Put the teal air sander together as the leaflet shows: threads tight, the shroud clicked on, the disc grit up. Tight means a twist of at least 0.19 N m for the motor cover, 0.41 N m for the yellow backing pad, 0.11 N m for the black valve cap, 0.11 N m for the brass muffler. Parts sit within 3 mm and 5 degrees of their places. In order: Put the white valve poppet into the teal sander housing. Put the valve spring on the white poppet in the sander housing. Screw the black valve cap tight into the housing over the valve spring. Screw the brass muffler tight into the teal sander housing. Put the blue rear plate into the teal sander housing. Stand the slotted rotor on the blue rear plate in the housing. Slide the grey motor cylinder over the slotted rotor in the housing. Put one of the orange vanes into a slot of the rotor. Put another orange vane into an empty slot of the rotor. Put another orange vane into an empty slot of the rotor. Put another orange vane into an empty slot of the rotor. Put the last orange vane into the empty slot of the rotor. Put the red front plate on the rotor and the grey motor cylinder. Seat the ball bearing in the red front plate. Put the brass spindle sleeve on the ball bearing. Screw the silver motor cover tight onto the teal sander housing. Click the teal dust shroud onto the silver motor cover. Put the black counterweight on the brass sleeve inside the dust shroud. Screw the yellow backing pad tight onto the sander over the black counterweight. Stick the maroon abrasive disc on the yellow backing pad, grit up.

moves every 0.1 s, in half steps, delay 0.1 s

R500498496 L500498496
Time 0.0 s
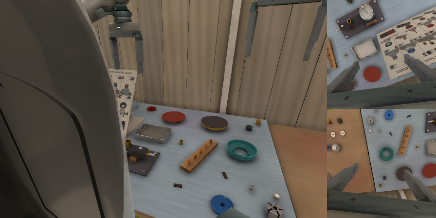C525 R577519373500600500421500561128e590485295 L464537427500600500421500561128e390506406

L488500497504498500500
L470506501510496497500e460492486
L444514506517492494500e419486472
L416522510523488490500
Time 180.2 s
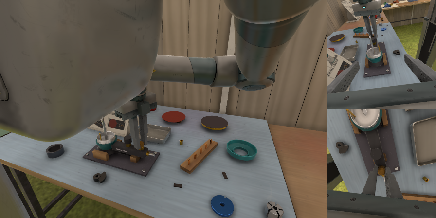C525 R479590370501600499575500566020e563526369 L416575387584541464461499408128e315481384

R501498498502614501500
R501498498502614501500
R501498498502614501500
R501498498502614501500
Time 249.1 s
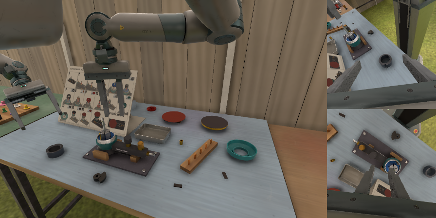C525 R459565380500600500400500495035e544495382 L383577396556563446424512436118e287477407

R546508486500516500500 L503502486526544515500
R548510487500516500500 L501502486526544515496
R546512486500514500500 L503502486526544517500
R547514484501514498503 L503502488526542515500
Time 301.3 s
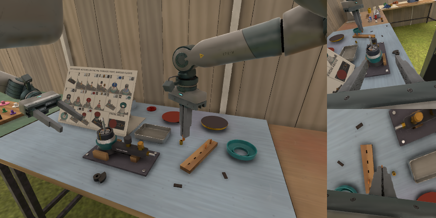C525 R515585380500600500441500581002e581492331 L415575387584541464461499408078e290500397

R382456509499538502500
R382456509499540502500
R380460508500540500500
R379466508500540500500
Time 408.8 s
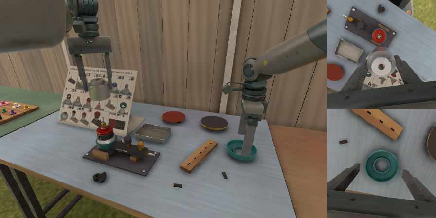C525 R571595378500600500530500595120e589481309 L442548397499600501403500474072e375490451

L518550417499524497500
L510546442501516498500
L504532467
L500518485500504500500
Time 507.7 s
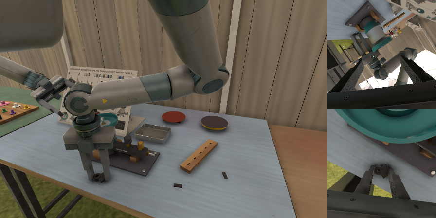C525 R447606352500600500600500502039e530527368 L415560398582519447556459572103e297494412

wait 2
R499496497
R499482497
R500462496
R501436496e499480525
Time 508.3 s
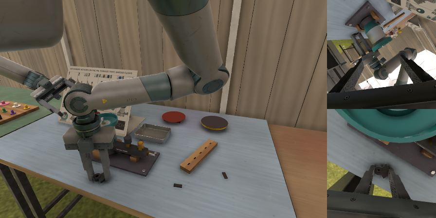C525 R447606352500600500600500502039e529527368 L415560398582519447556459572103e297494412

R502414494
R501402496501498498500
R501396496
R503396497e484464541
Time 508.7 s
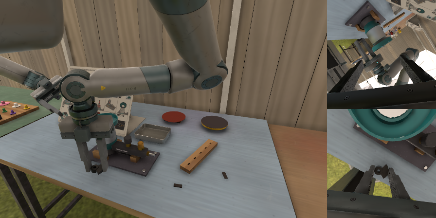C525 R447595351499600500600501502039e529524372 L415560398582519447556459572103e297494412

R502394501
R500394506500504500500e481450553
R500396515500510500500e478430567
R499404530500518500500e481414574
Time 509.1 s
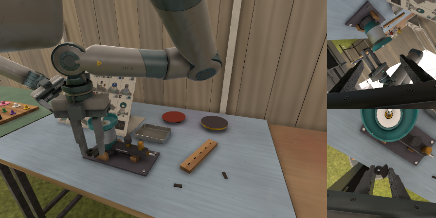C525 R447579351500600500600500503039e527519378 L415560398582519447556459572103e297494412

R500416543501522498500e489396577
R500436560500526500500e505404558
R500456575500530500500
R501474589500534500500
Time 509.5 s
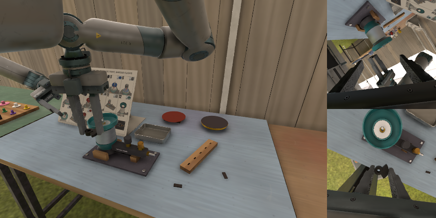C525 R447565357500600501600500492039e525505389 L415560398582519447556459572103e297494412

R502484598500536500500
R504492603500536500500e530468499
R504500598502534501500
R503512579502524501500
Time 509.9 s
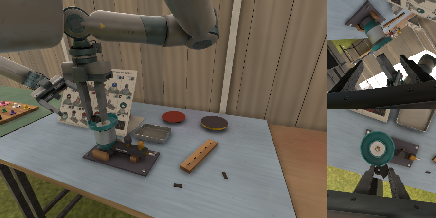C525 R447562372501600500597499475039e529498390 L415560398582519447556459572103e297494412

R503520553
R502520527
hold
hold
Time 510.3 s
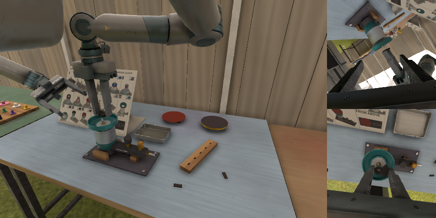C525 R447565382501600500594499465039e531497390 L415560398582519447556459572103e297494412

R501500498
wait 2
R499500497
R499504497500502500500
R498508499
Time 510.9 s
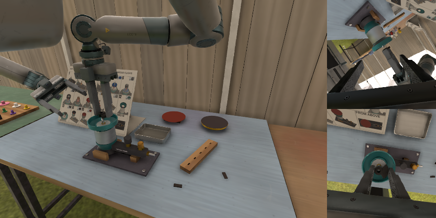C525 R447566383500600500593500464039e531498389 L415560398582519447556459572103e297494412

hold
hold
hold
hold
R501498496
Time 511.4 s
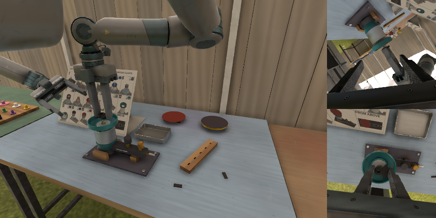C525 R447567383501600500593500464039e531499389 L415560398582519447556459572103e297494412

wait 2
R501500496
hold
R501502496
R501504498
R501504498
R501504498
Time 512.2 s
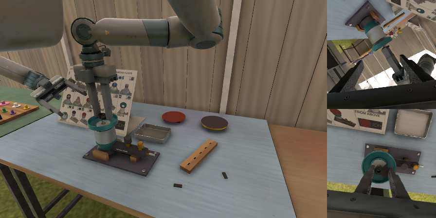C525 R447567383501600500593500464039e531499389 L415560398582519447556459572103e297494412

R501504498
R501504496
R501504496
R501504496
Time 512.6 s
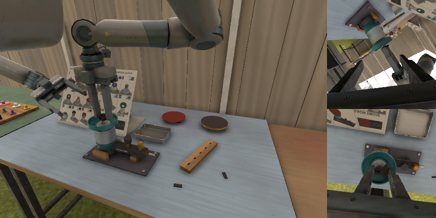C525 R447568383501600500593500464039e531499388 L415560398582519447556459572103e297494412

R501506498
R501506498
R501508498
R501508496
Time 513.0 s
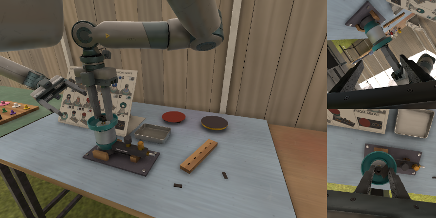C525 R447569383501600500593500464039e531500388 L415560398582519447556459572103e297494412

R501510496
R501510496
R501510496
R501508496e499498502
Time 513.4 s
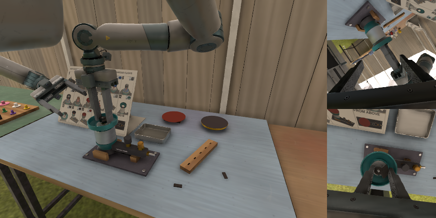C525 R447571383501600500593500464039e531501388 L415560398582519447556459572103e297494412

R501506498
R501504498
R501502498
R501502498
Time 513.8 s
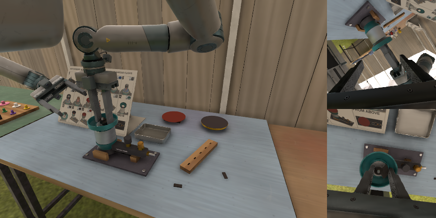C525 R447572383501600500593500464039e531501388 L415560398582519447556459572103e297494412

R501502496
R501504496
hold
R501504498
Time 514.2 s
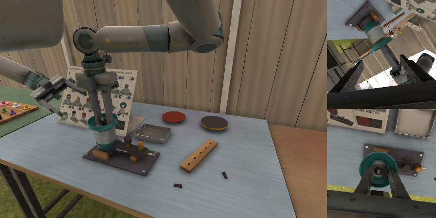C525 R447573383501600500593500464039e531501387 L415560398582519447556459572103e297494412

R501498498
hold
hold
hold
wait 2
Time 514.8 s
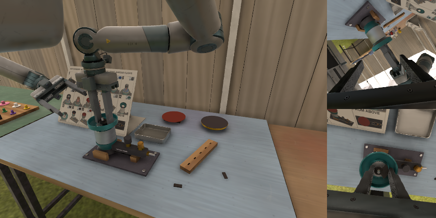C525 R447573383501600500593500464039e531501387 L415560398582519447556459572103e297494412

R501498496500500500515
R501498496500500500507
hold
hold
R501500498
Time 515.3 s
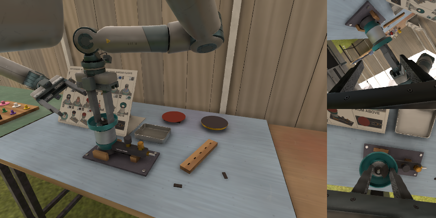C525 R447573383501600500593500464046e531501387 L415560398582519447556459572103e297494412

hold
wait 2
R501478496
R503456497502498501500
R518442503502492501500
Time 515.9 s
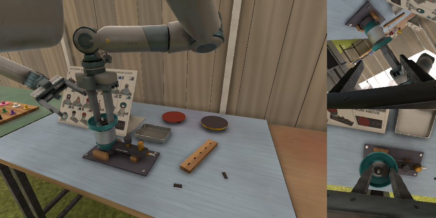C525 R447572383501600500593500464046e531501388 L415560398582519447556459572103e297494412

R538444508500484500500
R567464520500472500500
R588486527500464500500
R605502533500456500500e601440458
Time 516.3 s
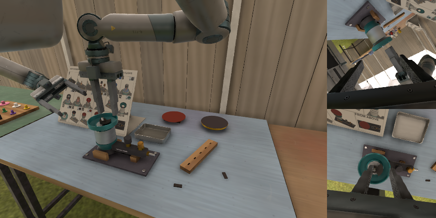C525 R453564385500600501596500472046e536495388 L414560398582519447556459572103e297494412

R611510535500454500507
R614510537500452500500
R614512537500452500508
R613512536500452500500
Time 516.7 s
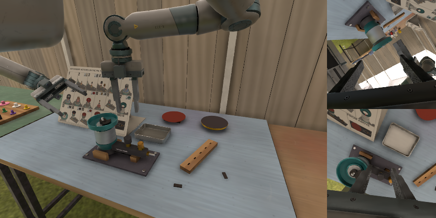C525 R469566391500600501600500496061e551486381 L415560398582519447556459572103e297494412

R614512539500452500508e577448442
R614512539500452500500
R614512539500452500509
R613512536502452501500
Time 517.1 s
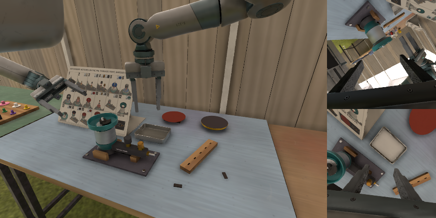C525 R486568397500600500598500521078e563479372 L415560398582519447556459572103e297494411

R613514536502452501508
R612518538502454501500e543466451
R613524541501454498509
R612530544501456498500
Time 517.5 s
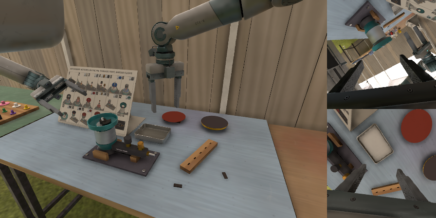C525 R503571403499600500589500545095e571473363 L415560398582519447556459572103e297494412

R613534547501456498508
R612536549500456500500
R612536549500454500508
R612536549502454501500
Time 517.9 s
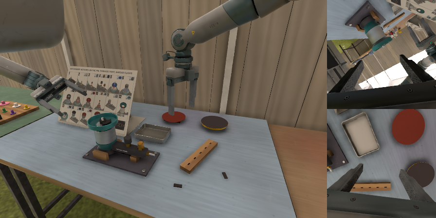C525 R520576410500600500577500564111e575471358 L415560398582519447556459572103e297494411

R612538549503454499509
R612538549503456499500e501506498
R612538549503456499508
R611536551503456499500
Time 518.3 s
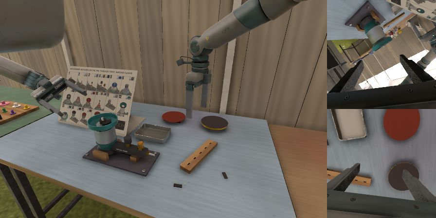C525 R537582418499600500559500581128e577471356 L415560398582519447556459572103e297494412

R609538550503456499500
R599550544501460498500
R585558536501464498500
R559562525501474498500
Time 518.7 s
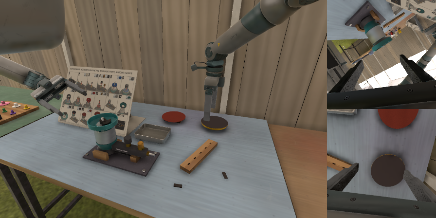C525 R553589426499600500540500592128e576474357 L415560398582519447556459572103e296494412

R537558515503482499500
R517540507
R508522501
R503508499
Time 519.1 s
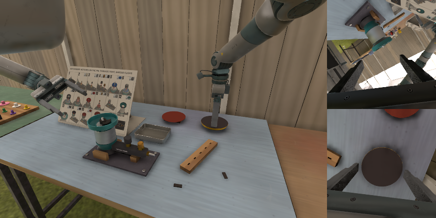C525 R559597429499600500530500595128e573480359 L415560398582519447556459572103e296494411

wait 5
R499498497
hold
hold
R498500499
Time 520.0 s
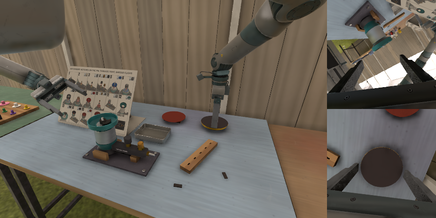C525 R559598429500600501530499595128e572481359 L415560398582519447556459572103e296494411

R498504499498500499500
R498510499
R498510499
hold
hold
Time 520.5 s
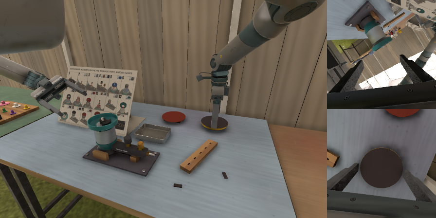C525 R559599429500600500530500595128e572482360 L415560398582519447556459572103e296494411

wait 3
R501498496
hold
R501500496
R501502498
R501504498
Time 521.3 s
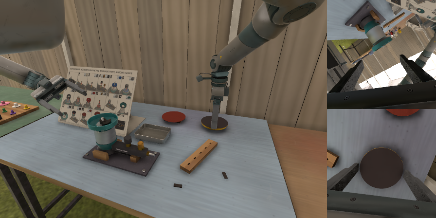C525 R559600429500600500530500595128e571482360 L415560398582519447556459572103e296494411

R501504498
R501504498
R501504498
hold
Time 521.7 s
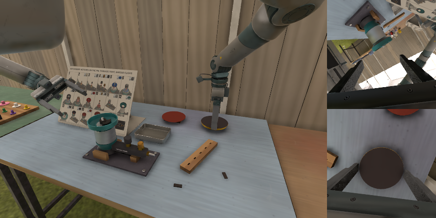C525 R559600429500600500530500595128e571483360 L415560398582519447556459572103e296494411

R499504497
R501504498
R501506498
R501506498
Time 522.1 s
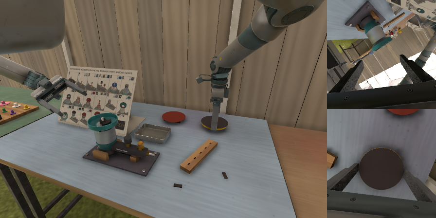C525 R559601429500600500530500595128e571483361 L415560398582519447556459572103e296494411

hold
R499504497
hold
R501502498
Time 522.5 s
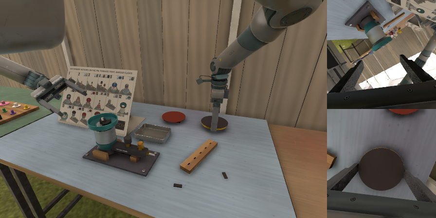C525 R559602429500600500530500595128e570484361 L415560398582519447556459572103e296494411

R501500498
hold
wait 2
R500500496500500500492
hold
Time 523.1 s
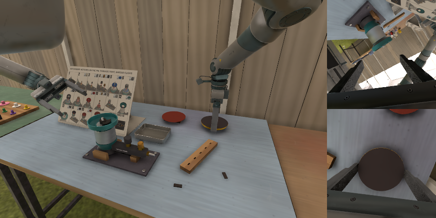C525 R559603429500600500530500595128e570484361 L415560398582519447556459572103e296494411

hold
R500500496500500500492
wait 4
R499478497500496500500
R497456497500492500500
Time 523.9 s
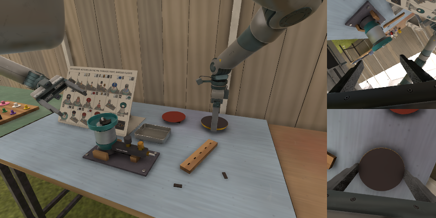C525 R559603429500600500530500595123e570484361 L415560398582519447556459572103e296494411

R491430496502486501500e518450492
R482416491502478501500
R467422480500468500500
R455434473500460500500
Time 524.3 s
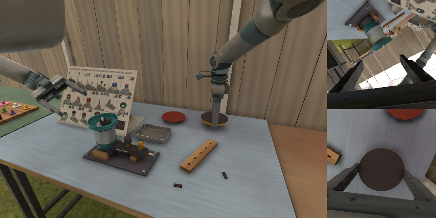C525 R558595429500600500524500597123e573479359 L415560398582519447556459572103e297494411

R444450467500456500500
R442458466500454500500
R439462463499452502500
R439462463497452501500
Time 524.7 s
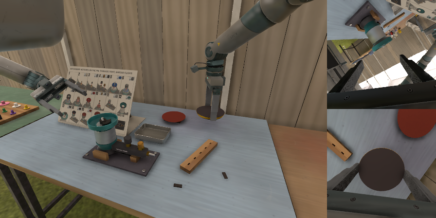C525 R551586425500600501503499600123e576472357 L415560398582519447556459572103e297494411

R439462463498450499500
R439464465500452500500
R439464465500452500500
R439464463499452502500
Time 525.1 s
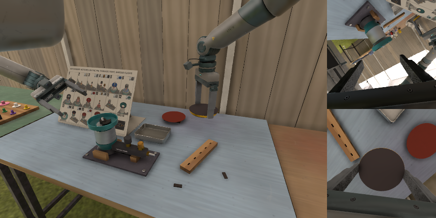C525 R542581420500600500477500597123e577468356 L415560398582519447556459572103e297494411

R439464463499452502500
R439464465500450500500e497474512
R439464465500452500500
R439464465498450499500
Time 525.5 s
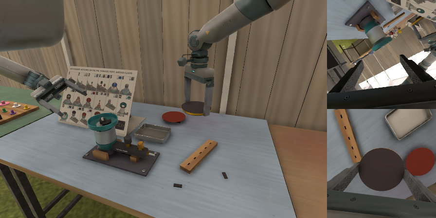C525 R532576414500600501453499588123e578465356 L415560398582519447556459572103e297494411

R439462465498452499500
R439464463498452499500
R439464465500452500500
R439464465499452502500
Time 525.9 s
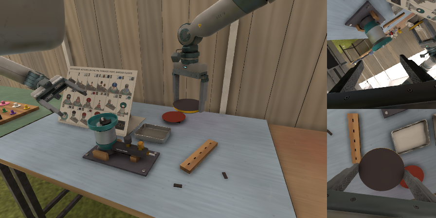C525 R523571410500600500432500573123e577461358 L415560398582519447556459572103e296494412

R440464466499450502500
R441464464499452502500
R439468465500452500500e482474529
R436470466500452500500
